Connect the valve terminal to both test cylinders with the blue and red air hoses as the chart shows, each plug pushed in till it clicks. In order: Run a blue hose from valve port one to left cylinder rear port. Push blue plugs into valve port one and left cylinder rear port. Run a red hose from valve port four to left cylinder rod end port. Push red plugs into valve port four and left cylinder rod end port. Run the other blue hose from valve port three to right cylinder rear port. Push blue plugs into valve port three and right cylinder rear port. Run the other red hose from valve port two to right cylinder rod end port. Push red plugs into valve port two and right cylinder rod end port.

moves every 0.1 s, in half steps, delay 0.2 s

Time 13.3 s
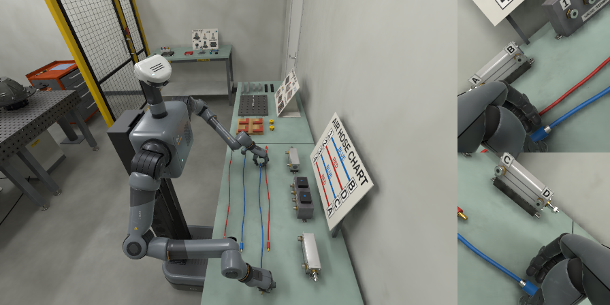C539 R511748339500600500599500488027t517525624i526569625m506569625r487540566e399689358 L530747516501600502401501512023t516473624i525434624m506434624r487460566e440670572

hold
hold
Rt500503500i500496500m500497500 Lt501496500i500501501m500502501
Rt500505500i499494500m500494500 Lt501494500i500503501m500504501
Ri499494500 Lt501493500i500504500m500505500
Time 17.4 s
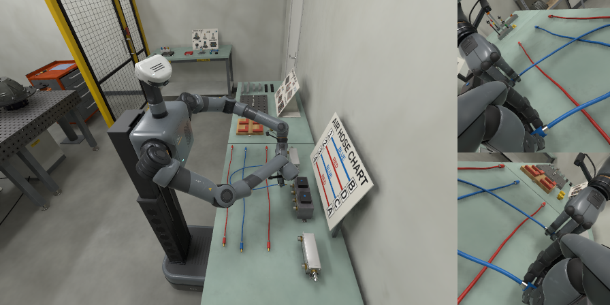C539 R554738463501600500507500600007t516534623i524557625m506557624r487542557e477675396 L558738503503600498515501599007t516465623i525441625m506441625r486457556e485658552

hold
R505500497500502500500 L507496498501498502500
R510502494 L514494493501496504500e516492483
R514502495500502500500 L520496493
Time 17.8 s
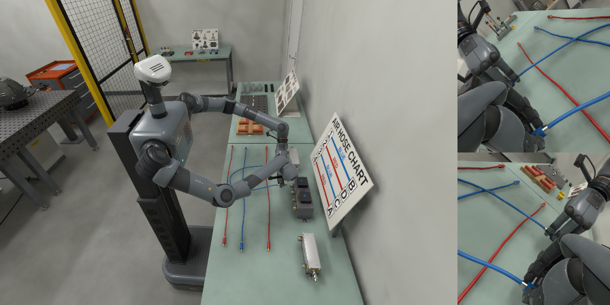C539 R554738463502600500507500600007t516534623i524557625m506557624r487542557e477675397 L558738503503600498516501599007t516465623i525441625m506441625r486457556e486658552

R514500495 L521498497
R511500496 L519498498
R511498498 L513498497
R510498500t508539479r500501499 L511498496
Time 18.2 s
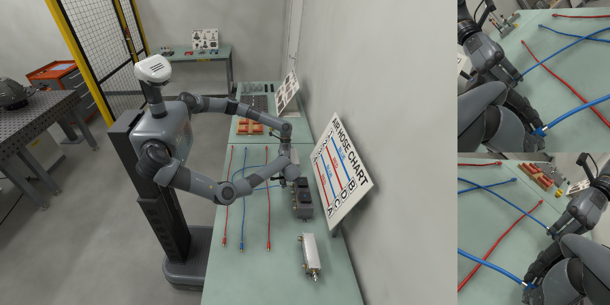C539 R557739461501600500509500600007t516534623i524557625m506557624r487542557e478674398 L562737502501600498514501599007t516465623i525441625m506441625r486457556e489657547

R506498499 L509500498
R504500499
hold
hold
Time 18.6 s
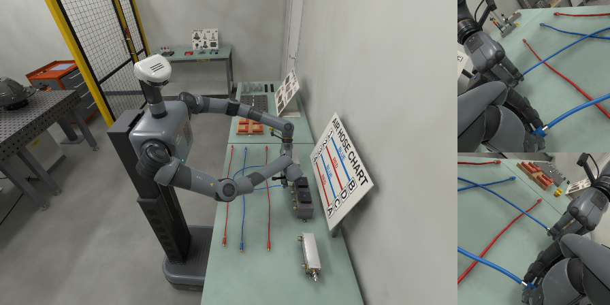C539 R558738461501600500508500600007t517534623i524557625m506557624r486543556e480672400 L564737502501600499514501599007t517465623i525441625m506441625r486457556e491658544

R507500498 L506498499
R511500496 L513498499
R513498497 L515498497
R515500497 L517498496
